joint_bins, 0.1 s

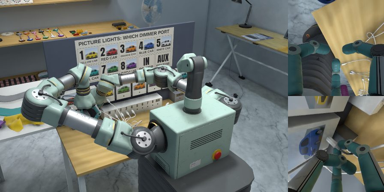R joints 98 -9 -103 59 -128 69 67, 675 159 128, 59 19 -78, -80 21 -56, 17, tips 0 28 102, 9 8 147, -7 7 146. L joints 133 54 -118 117 -99 105 28, 405 284 209, 0 1 -100, 100 9 0, 28, tips 0 22 132, 19 -11 133, -19 -11 132. Torso joints 279. Base. Camera -667 623 924, 76 -45 -47, -51 -86 0

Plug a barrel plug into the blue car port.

128 128 128 128 128 128 128 38 128 128 128 139 139 129 122 137 127 128 128 128 128 128 128 128 50 128 128 128 128 128 128 128 128 128 128 128 128 128
